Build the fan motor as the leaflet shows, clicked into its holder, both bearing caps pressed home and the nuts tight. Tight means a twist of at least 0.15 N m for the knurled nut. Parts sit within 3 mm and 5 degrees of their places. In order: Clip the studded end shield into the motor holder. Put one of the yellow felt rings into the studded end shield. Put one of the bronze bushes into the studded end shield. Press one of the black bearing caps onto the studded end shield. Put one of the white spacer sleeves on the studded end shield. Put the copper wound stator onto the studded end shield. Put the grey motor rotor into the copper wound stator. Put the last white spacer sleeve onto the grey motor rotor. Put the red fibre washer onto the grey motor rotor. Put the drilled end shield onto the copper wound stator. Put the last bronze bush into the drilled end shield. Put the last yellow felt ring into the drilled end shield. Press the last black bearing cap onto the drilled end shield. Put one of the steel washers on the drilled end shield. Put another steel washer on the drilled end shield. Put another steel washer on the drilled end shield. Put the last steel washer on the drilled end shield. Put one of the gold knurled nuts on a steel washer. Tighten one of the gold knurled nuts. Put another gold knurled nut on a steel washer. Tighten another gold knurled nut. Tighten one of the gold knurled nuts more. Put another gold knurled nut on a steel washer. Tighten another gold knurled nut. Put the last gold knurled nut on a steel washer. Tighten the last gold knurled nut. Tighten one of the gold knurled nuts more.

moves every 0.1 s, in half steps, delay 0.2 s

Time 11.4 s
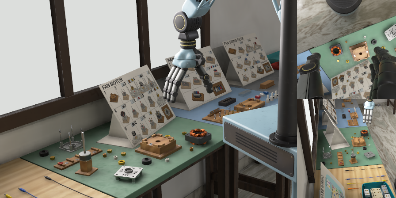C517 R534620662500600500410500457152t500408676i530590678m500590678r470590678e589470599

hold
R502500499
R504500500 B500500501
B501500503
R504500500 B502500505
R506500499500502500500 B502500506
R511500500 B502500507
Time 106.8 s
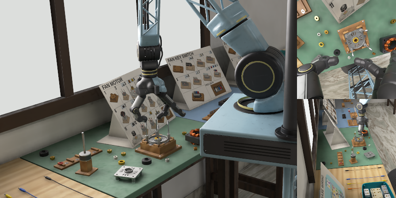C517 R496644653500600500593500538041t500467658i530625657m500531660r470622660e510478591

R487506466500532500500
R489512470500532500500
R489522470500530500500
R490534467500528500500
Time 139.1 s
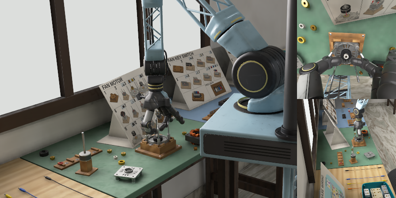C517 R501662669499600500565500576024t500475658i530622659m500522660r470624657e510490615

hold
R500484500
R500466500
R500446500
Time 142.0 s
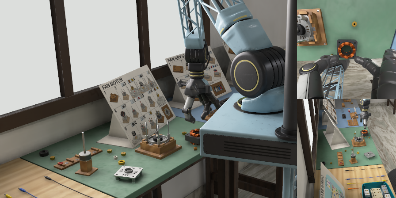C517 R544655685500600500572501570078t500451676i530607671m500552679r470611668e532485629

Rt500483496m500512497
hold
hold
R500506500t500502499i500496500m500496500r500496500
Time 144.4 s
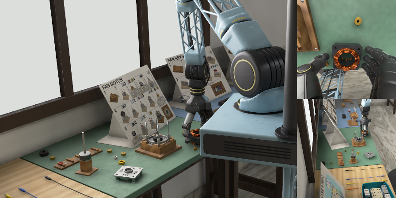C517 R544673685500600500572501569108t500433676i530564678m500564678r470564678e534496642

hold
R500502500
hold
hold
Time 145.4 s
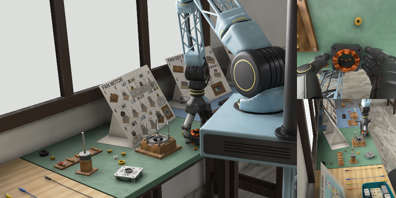C517 R544674685500600501571500570100t500438676i530561678m500560678r470561678e534497643

Rt500502500i500496500m500495500r500495500
Rt500503500i500495500m500495500r500495500
Rt500504500i500495500m500495500r500495500
Rt500504500i500495500m500495500r500495500
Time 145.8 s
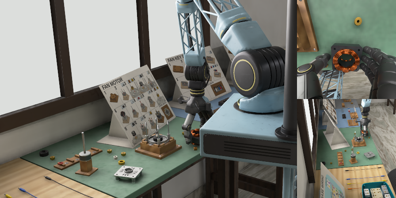C517 R544674685500600501571500570093t500439676i530556678m500555678r470555678e534497643

Rt500504500i500495500m500495500r500495500
Rt500504500i500495500m500495500r500495500
R500500500t500504500i500495500m500501500r500501500
Rt500504500i500501500m500501500r500501500
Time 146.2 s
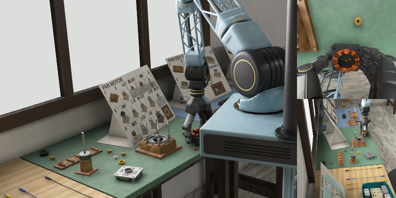C517 R544674685500600501571500570084t500443676i530551678m500550678r470550678e534497643

Rt500504500i500498500m500497500r500497500
Rt500515498i500491499m500491499r500491499
Rt500526496i500484498m500485498r500485498
Rt500529495i500483498m500484498r500484498
Rt500530495i500482498m500482498r500482498
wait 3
R499496498
R499490498
R500486500
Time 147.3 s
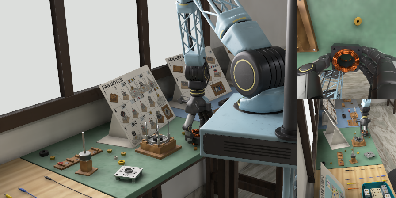C517 R544674685500600501571500570078t500447676i530548678m500548678r470548678e534497643

R501482502
R500478500
R500474500
R500468500
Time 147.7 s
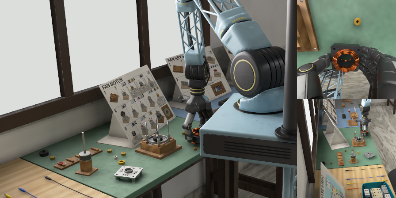C517 R544672685500600501571500570078t500447676i530548678m500548678r470548678e534495641

R500470500
R500476500
R500484500
hold
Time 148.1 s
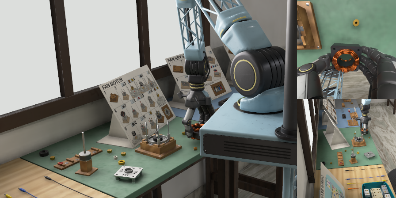C517 R544667685500600501571500570078t500447676i530548678m500548678r470548678e533492638

R502492499
hold
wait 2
R497480499
R495466498500498500500
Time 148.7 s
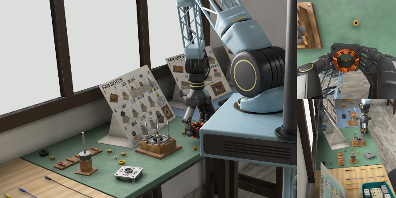C517 R544666685500600501571500570078t500447676i530548678m500548678r470548678e533492637

R492448497500496500500
R489436496500494500500
R489430494500494500500
R488430492500494500500
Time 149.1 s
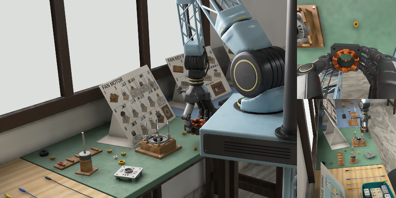C517 R543659685500600501570500572078t500447676i530548678m500548678r470548678e532486630

R487430495500494500500
R482432495500494500500
R471442489
R459454483498496501500
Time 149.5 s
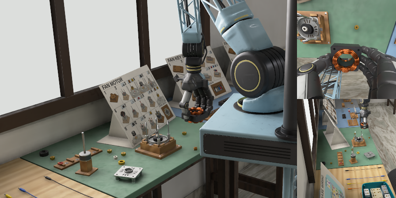C517 R540645684500600501566500575078t500447676i530548678m500548678r470548678e532478618

R447472480
R442488478
R439496477
R442496478
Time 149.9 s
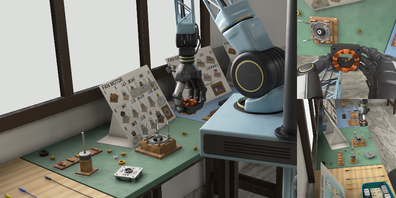C517 R531638680499600500565500576078t500447676i530548678m500548678r470548678e529475611

R442496478
R439496477
R438498475
R441498476
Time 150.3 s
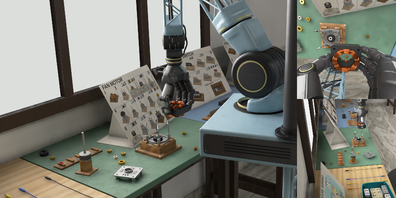C517 R518639676499600500565500576078t500447676i530548678m500548678r470548678e523476606

R444502477
R446508478
R463516482
R482518490
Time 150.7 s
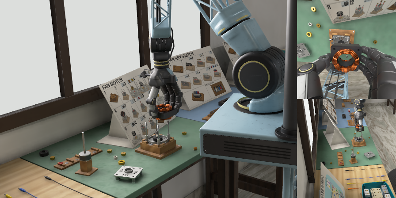C517 R505640671500600500565500576078t500447676i530548678m500548678r470548678e517478602

R495510498
R500498500
hold
hold
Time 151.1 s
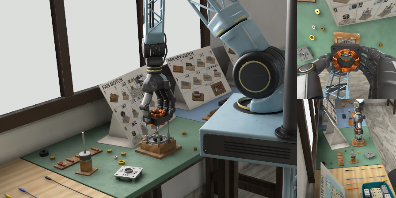C517 R501644669500600500565500576078t500447676i530548678m500548678r470548678e514480603

hold
R501496497
R503496497502500499500
R503498497
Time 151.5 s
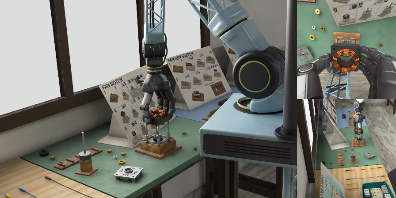C517 R501644669499600500565500576078t500447676i530548678m500548678r470548678e514480603

hold
hold
hold
R500494500
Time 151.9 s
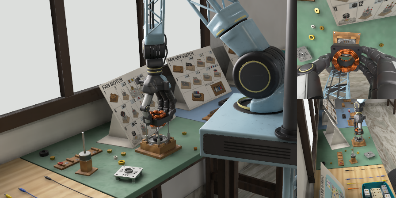C517 R501645668500600501565499576078t500447676i530548678m500548678r470548678e514480603

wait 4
R500494500
R501494502500502500500
hold
R500496500
